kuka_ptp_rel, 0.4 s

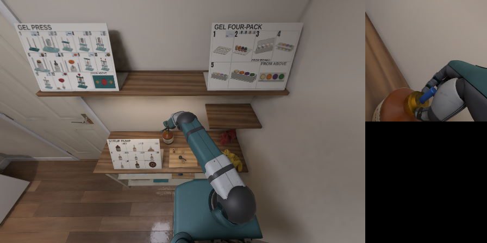R joints -25 80 67 -3 4, 669 301 989, -2 3 -100, 93 38 -1, 16, tips 9 24 124, 16 67 125, 7 44 70. Torso joints 966. Base. Camera 16 170 1912, 63 -1 -78, -2 -100 0

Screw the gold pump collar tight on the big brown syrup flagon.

PTP_REL {A1 0.05, A2 -0.05, A3 0.11, A4 -0.07, A5 -0.02}
GRIP(21.7)
SET_thumb({thumb_x 0.7, thumb_y -0.9, thumb_z -0.2})
